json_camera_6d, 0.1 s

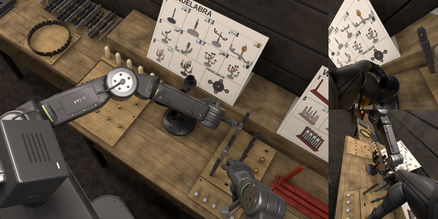R 184 206 871, -1 46 89, -18 -87 45, 81, tips 13 -10 103, 18 89 104, 3 89 105, -11 90 102, -24 88 86. L 174 18 1162, -1 46 89, -16 87 -46, 33, tips 13 -16 104, 20 -62 105, 5 -62 105, -8 -34 56, -18 -33 51. Base. Camera 1190, 1 -46 -89
{"right": {"position": [0.184, 0.206, 0.871], "rotation": [-0.984, 0.155, -0.091, -0.179, -0.874, 0.452], "gripper": 0.081, "thumb": [0.013, -0.010, 0.103], "index": [0.018, 0.089, 0.104], "middle": [0.003, 0.089, 0.105], "ring": [-0.011, 0.090, 0.102], "little": [-0.024, 0.088, 0.086]}, "left": {"position": [0.174, 0.018, 1.162], "rotation": [0.986, 0.149, -0.069, -0.164, 0.874, -0.458], "gripper": 0.033, "thumb": [0.013, -0.016, 0.104], "index": [0.020, -0.062, 0.105], "middle": [0.005, -0.062, 0.105], "ring": [-0.008, -0.034, 0.056], "little": [-0.018, -0.033, 0.051]}, "base": [0.000, 0.000, 0.000]}

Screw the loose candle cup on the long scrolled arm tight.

{"right": {"position": [0.184, 0.206, 0.871], "rotation": [-0.984, 0.155, -0.091, -0.179, -0.874, 0.452], "gripper": 0.081, "thumb": [0.013, -0.010, 0.103], "index": [0.018, 0.089, 0.104], "middle": [0.003, 0.089, 0.105], "ring": [-0.011, 0.090, 0.102], "little": [-0.024, 0.088, 0.086]}, "left": {"position": [0.174, 0.019, 1.162], "rotation": [0.986, 0.150, -0.067, -0.164, 0.874, -0.458], "gripper": 0.033, "thumb": [0.013, -0.016, 0.104], "index": [0.019, -0.062, 0.105], "middle": [0.005, -0.061, 0.105], "ring": [-0.008, -0.033, 0.056], "little": [-0.018, -0.033, 0.050]}, "base": [0.000, 0.000, 0.000]}
